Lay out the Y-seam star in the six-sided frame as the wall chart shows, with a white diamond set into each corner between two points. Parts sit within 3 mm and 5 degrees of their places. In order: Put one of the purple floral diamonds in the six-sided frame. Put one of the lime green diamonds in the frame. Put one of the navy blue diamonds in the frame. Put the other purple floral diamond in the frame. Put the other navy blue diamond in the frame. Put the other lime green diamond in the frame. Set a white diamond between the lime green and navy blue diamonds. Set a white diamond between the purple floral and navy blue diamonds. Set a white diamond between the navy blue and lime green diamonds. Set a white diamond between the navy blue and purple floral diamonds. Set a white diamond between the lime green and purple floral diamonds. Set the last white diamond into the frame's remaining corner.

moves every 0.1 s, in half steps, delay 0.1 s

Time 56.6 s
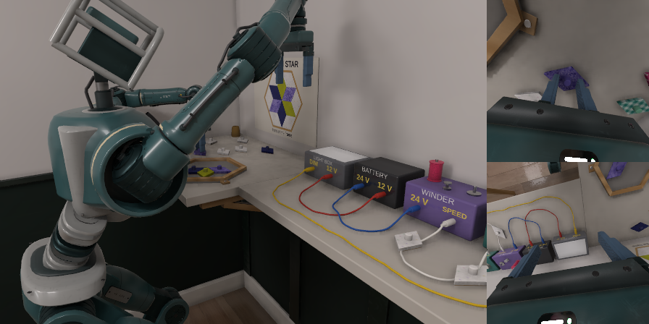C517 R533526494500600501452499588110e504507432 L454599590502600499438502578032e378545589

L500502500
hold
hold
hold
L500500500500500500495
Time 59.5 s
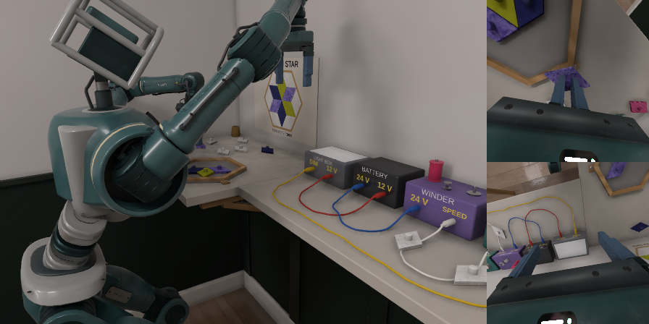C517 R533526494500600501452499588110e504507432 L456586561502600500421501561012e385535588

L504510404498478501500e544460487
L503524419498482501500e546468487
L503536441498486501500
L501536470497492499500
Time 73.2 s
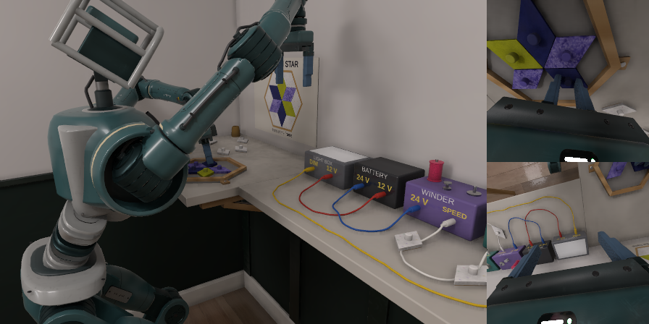C517 R533526494500600501452499588110e504507432 L469597546518598502478502598026e398533588

L498478501500498500500
L491464510500492500500
L481456518500486500500
L472464528500478500500
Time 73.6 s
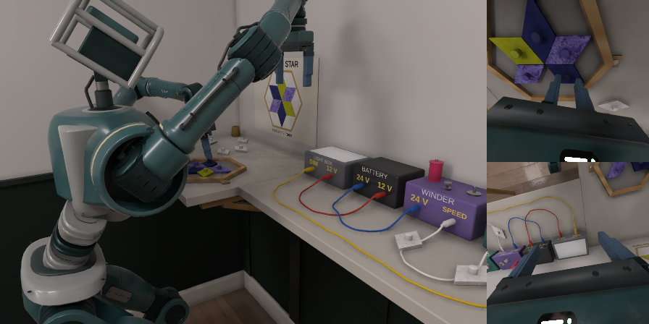C517 R533526494500600501452499588110e504507432 L467592547518598502474502597026e397533587

L466476534500472500500
L461486538500468500500
L461492538500468500506
L462496540500468500500
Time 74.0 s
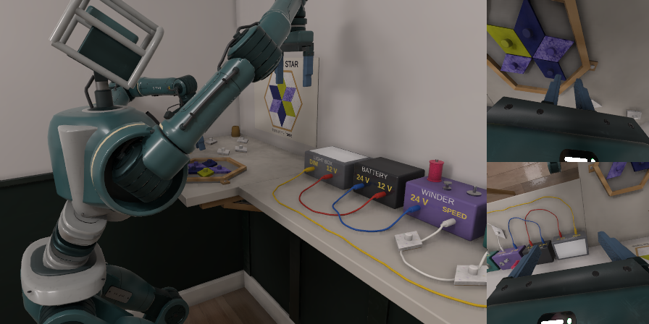C517 R533526494500600501452499588110e504507432 L460587555517598506455503589026e387535588

L460498541499468503500
L459498539499468503500e454520496
L459498539500468500500
L459498539500468500500
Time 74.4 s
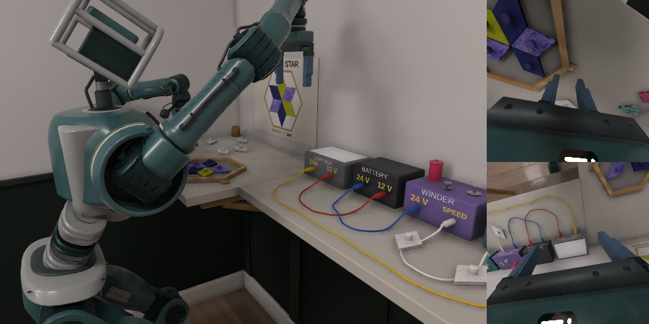C517 R533526494500600501452499588110e504507432 L451586563515598509435503576032e377540588

L459500539501468502500
L461500538501468502500
L461500538500468500500
L462502540498468501500
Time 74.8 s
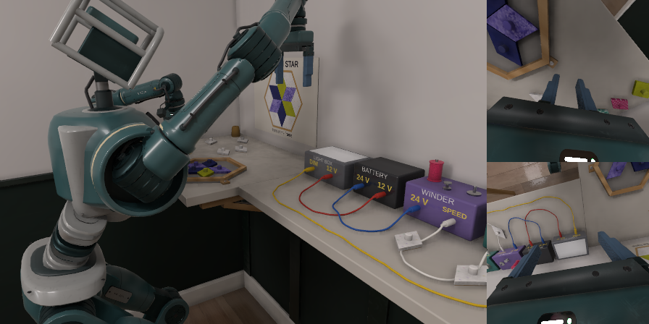C517 R533526494500600501452499588110e504507432 L442586571513599512419503559032e368548587

L460502541498468501500
L460502541501468502500
L462502540501468502500
L461502538501470502500
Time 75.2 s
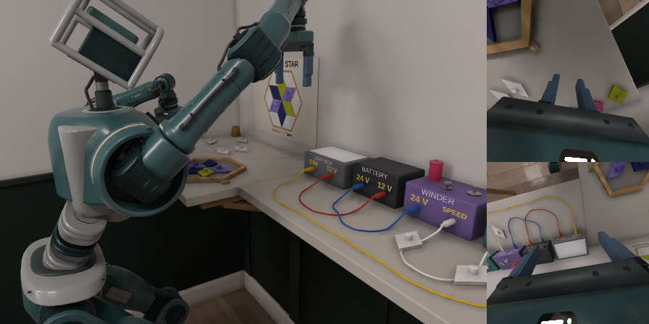C517 R533526494500600501452499588110e504507432 L433586580509599514408503538032e361556584

L461504538500470500500
L461504538500468500500
L461504538500468500500
L461504538501468502500e475514486
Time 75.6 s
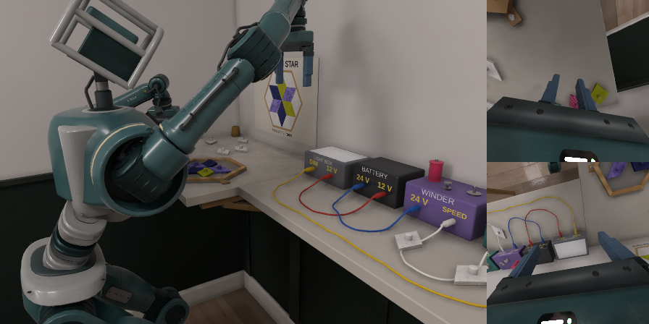C517 R533526494500600501452499588110e504507432 L424587588506599515401503516032e355562582

L459506539501468502500e475504484
L459506537499468503500e472498483
L459506539500468500500e474502482
L459506539500468500500e474504482
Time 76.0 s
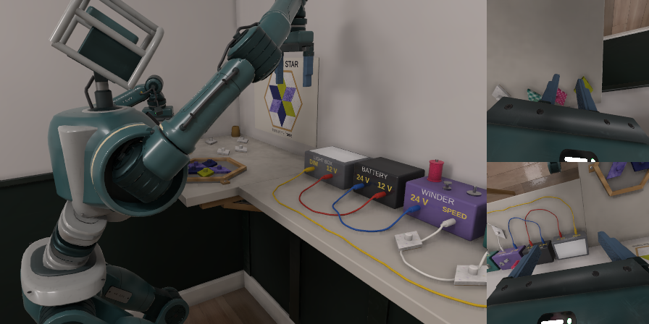C517 R533526494500600501452499588110e504507432 L415588596501599515400502492032e350564578

L461510538500470500500e476506483
L461514538500470500500e481500484
L460518537500470500500e478498483
L465526533500472500500e478494483
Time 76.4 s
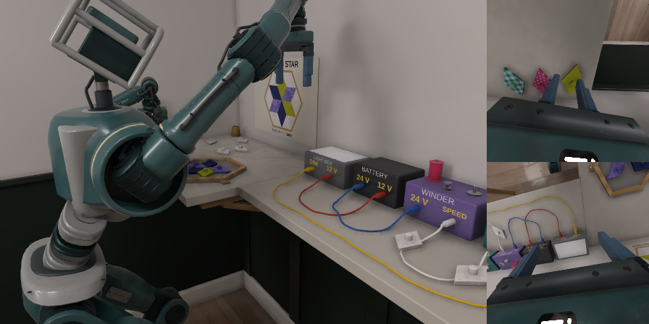C517 R533526494500600501452499588110e504507432 L406591604498599515405503470032e345565574

L473536525501478502500e478492483
L484534515501488502500e487490488
L493526505500494500500e490492491
L500516500e493494494
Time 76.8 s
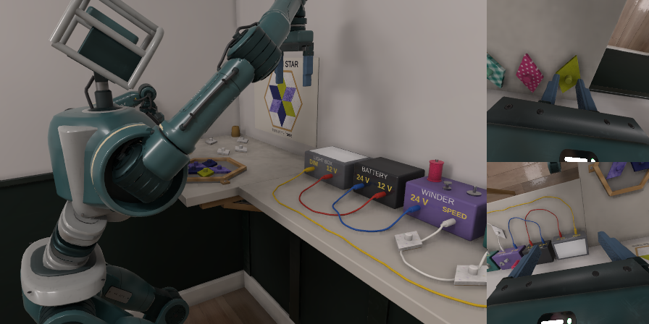C517 R533526494500600501452499588110e504507432 L401597608495599514410502457032e341563571

Le494492496
L500502500
hold
hold
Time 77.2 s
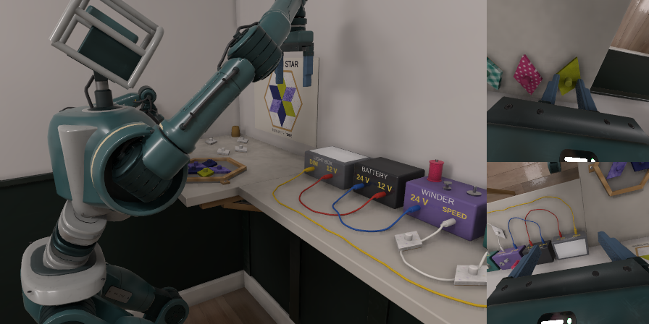C517 R533526494500600501452499588110e504507432 L401599608496599514410502457032e340562570

L500500500500500500495
hold
L500500500500500500495
hold
L500500500500500500495
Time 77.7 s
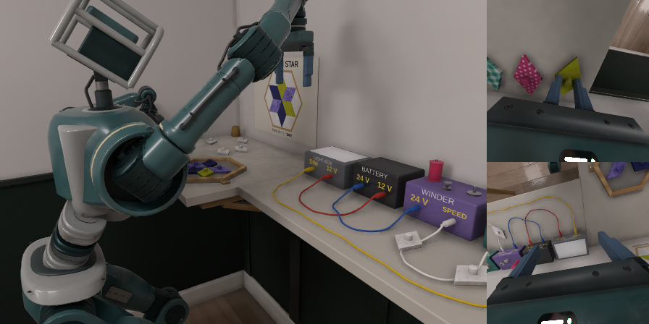C517 R533526494500600501452499588110e504507432 L401599608496599514410502457023e340562570

hold
L500500500500500500495
hold
L500500500500500500496
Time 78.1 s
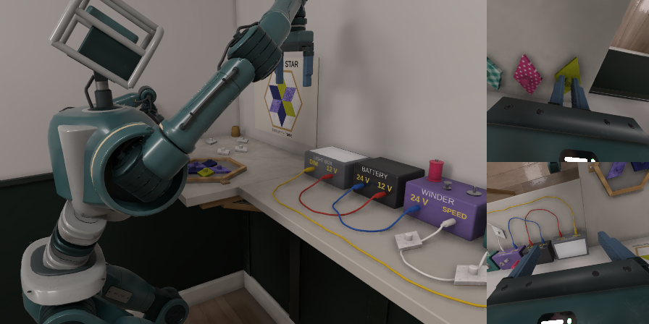C517 R533526494500600501452499588110e504507432 L401599608496599514410502456013e340562570

hold
L500500500500500500496
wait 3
L500490500
L502478499500502500500
L511462489500506500500e508482510
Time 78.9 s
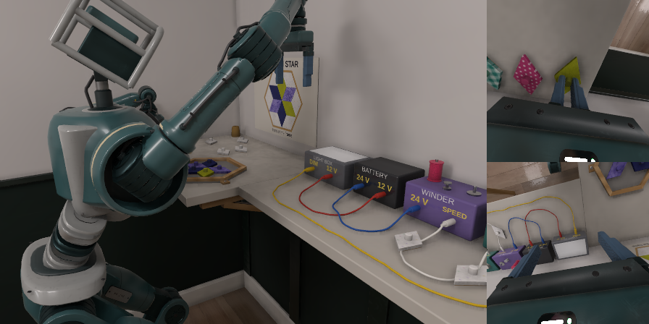C517 R533526494500600501452499588110e504507432 L401598608496599514410502456012e340562570

L524452478500514500500e512474515
Re499498498 L538458464500522500500e520474518
L551472455500528500500e527484520
L557484448498532501500
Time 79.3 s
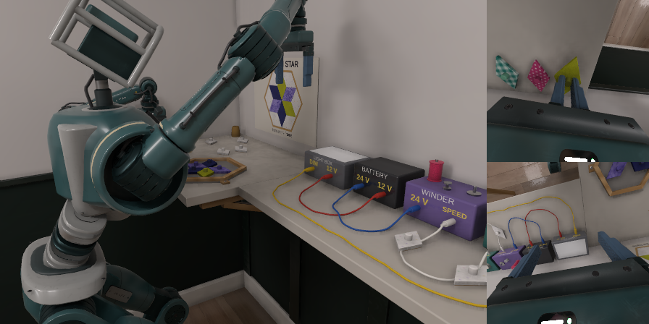C517 R533526494500600501452499588110e504506432 L406589604497599515406503465012e342558572

L559488447498532501500
L559490447500532500500
L558494446500532500500
L557496446499532498500
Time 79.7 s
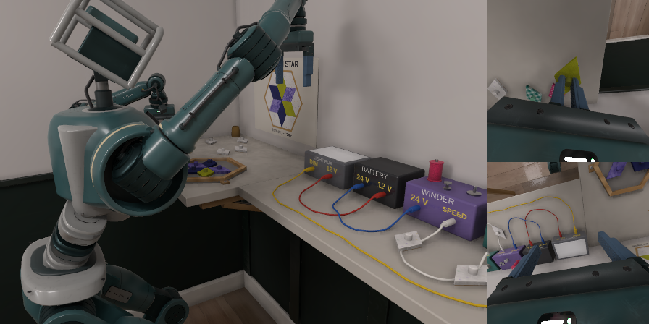C517 R533526494500600501452499588110e504506432 L419586593500599515401502488012e351557579

L557496446499532498500
L557496446500532500500
L557498446500532500500
L557498446498532501500
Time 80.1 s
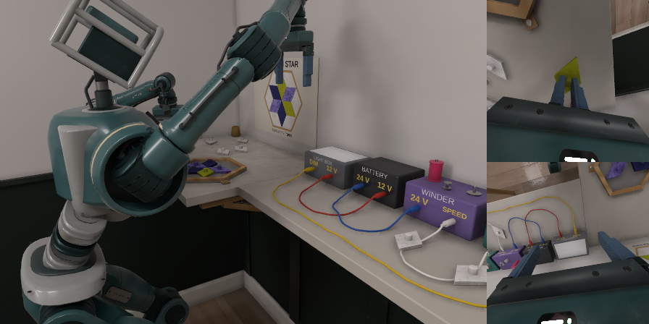C517 R533526494500600501452499588110e504506432 L431586582504599515401502512012e362556585

L557498446498532501500
L557498446500532500500e573492517
L557500448499532498500e571486511
L557500448499530498500
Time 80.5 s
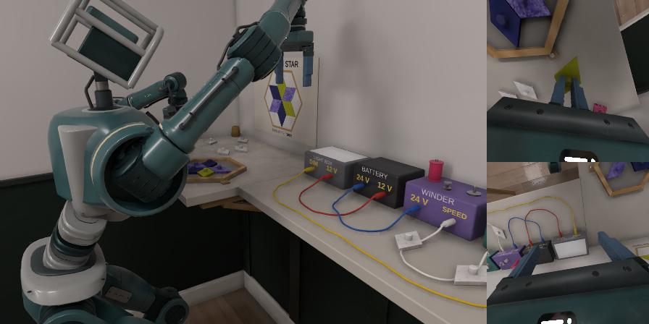C517 R533526494500600501452499588110e504506432 L444585571507599513406501535012e378556590

L558502446499530498500
L558504446500532500500e575484501
L557504446500532500500e570482499
L557502446499532498500e570480492
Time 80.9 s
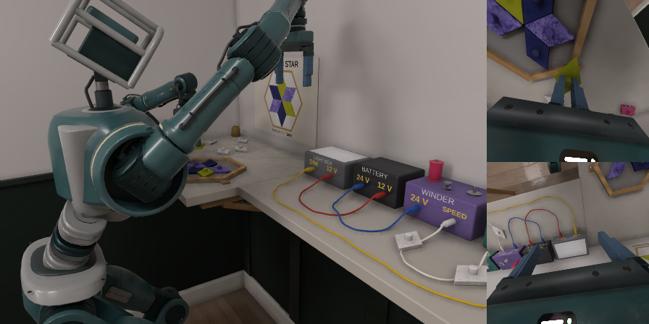C517 R533526494500600501452499588110e504507432 L457586560510599511417502556012e394553592

L557504446499532498500e567478489
L557508446500532500500e570482486
L555510447500532500500e567490485
L549522454500528500500
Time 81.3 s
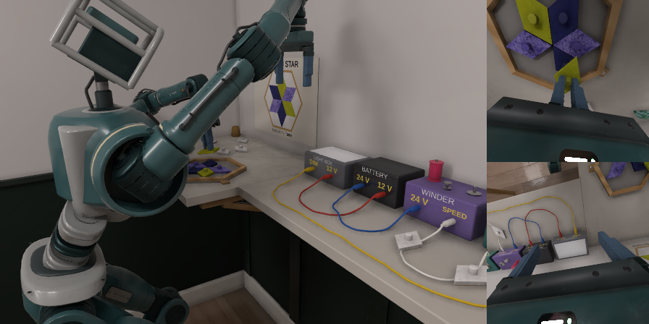C517 R533526494500600501452499588110e504506432 L469587548512599509432502574012e409549590

L541530463499522498500
L524530478497512499500
L507524491500506500500
L499514498500502500500
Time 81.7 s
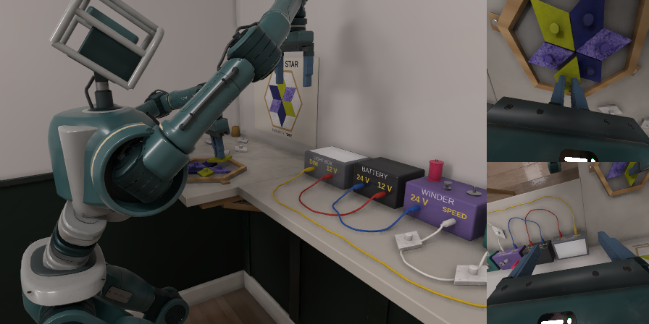C517 R533526494500600501452499588110e504507432 L478592540513599506445502584012e419550587

L500506500
L501502502
hold
hold
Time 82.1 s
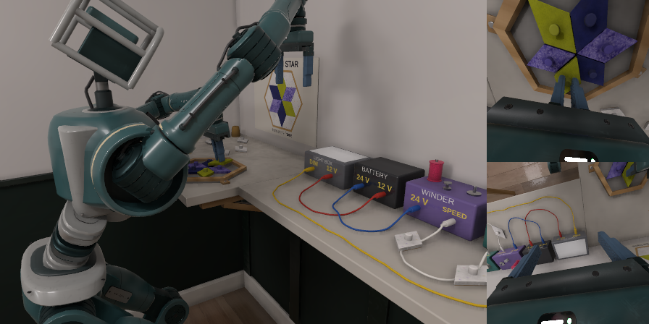C517 R533526494500600501452499588110e504507432 L478594540513599506446502584012e419551587

L500500500
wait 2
L500502500
L500506500
L500510500
L500512500
L500510500
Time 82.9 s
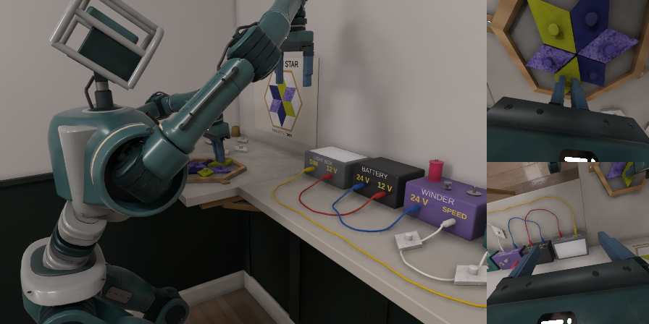C517 R533526494500600501452499588110e504507432 L478595540513599506446502584012e419552587

L500508500
hold
L500502500
hold
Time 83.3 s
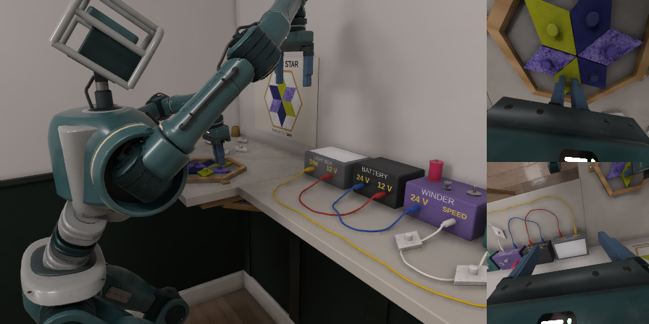C517 R533526494500600501452499588110e504507432 L478597540513599506446502584012e419553587

hold
hold
L502500499500500500514
hold
hold
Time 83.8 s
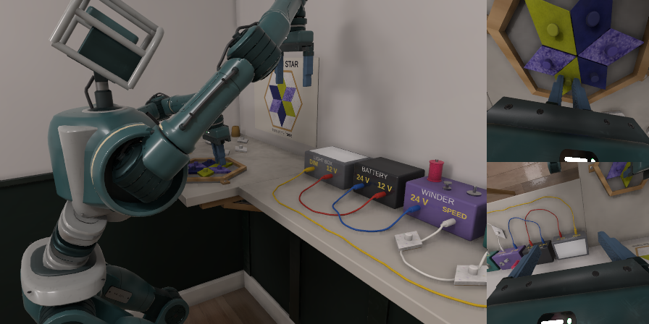C517 R533526494500600501452499588110e504507432 L478597540513599506446502584022e419553587

hold
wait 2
L500492500
L498480501
L502462510500498500500
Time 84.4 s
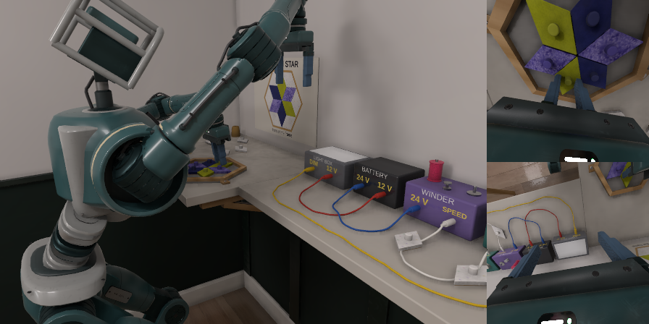C517 R533526494500600501452499588110e504507432 L478596540513599506446502584026e419553587

L506452521498498501505
L515458544499496503500
L521472565498494505500
L524486579498492505500
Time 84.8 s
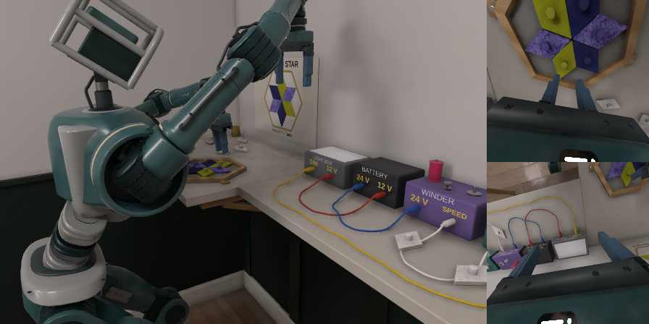C517 R533526494500600501452499588110e504507432 L480587547512599505444502583031e418550587

L523494583497492503500
L523498583497492503500
L524502581497492503500
L524506581498492505500
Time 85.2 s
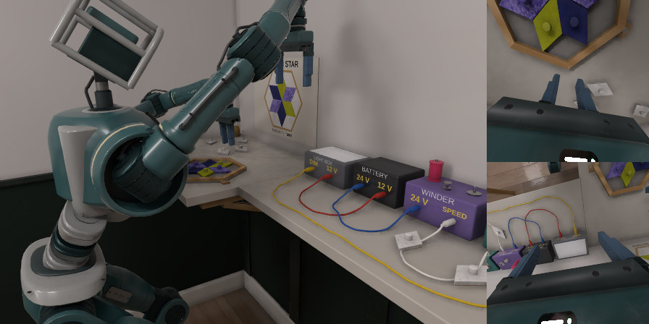C517 R533526494500600501452499588110e504507432 L485586564509600503439503579031e414550589

L524508581498492505500
L524510581498492505500
L526512578497494503500
L525518576499494503500e515494494
